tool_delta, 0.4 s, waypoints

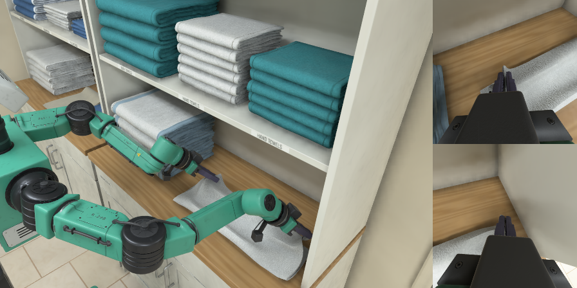R 261 735 661, 67 71 21, 31 -2 -95, 2. L -4 735 910, 67 70 25, 37 -2 -93, 6. Camera 810, 0 55 84, 100 0 0

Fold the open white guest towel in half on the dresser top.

R499527429497503498498 L495514438500503500501
